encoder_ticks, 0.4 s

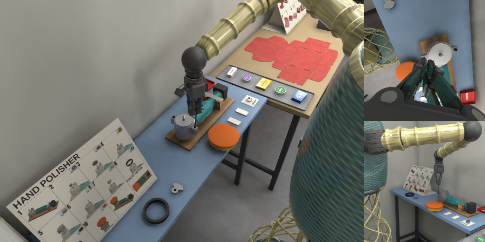R joints 101 43 65 120 88 71 18, 616 -124 198, 0 0 -100, 84 -54 0, 4. Torso joints 803. Base. Camera 162 527 929, 44 -55 -71, -80 -59 -4
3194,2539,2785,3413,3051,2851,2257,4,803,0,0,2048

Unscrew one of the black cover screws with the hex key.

3198,2537,2779,3411,3055,2846,1976,0,803,0,0,2048
